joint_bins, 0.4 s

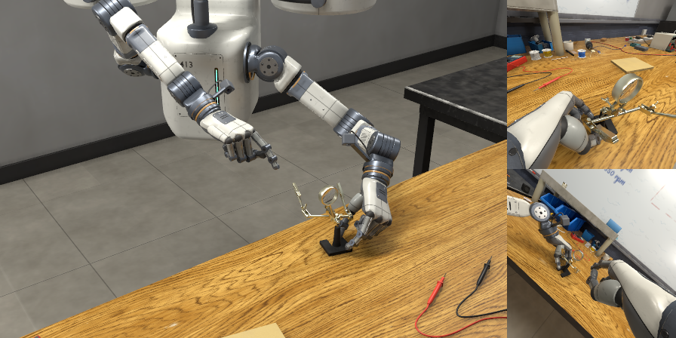R joints 133 -6 -133 89 1 -1 145, 462 201 150, 18 31 -93, 49 79 36, 0, tips 33 78 94, 28 110 121, 5 41 64, -10 38 59, -22 37 55. L joints 7 54 15 86 72 -60 26, 497 408 20, 30 -54 -79, -88 -47 -1, 17, tips 16 -25 124, 14 -70 125, 6 -45 63, -10 -42 57, -22 -42 51. Torso joints 410. Camera 1614 424 761, -87 -16 -46, -18 98 -2

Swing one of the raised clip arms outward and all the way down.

119 127 128 127 126 121 124 0 128 128 128 128 128 128 128 128 128 128 128 128 128 128 128 120 122 124 157 109 130 157 5 128 128 128 128 128 128 128 128 128 128 128 128 128 128 128 128
